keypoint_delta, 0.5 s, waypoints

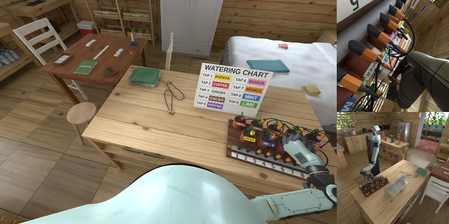R 639 601 307, 65 10 75, -75 -5 66, 2, tips 21 40 128, 24 68 131, 8 54 76, -14 52 67. Base. Camera 1575, 0 79 61, 100 0 0

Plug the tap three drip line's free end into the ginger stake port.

R499504499496496504503496498t501504499i501494496m500500500r500500501 B500500500
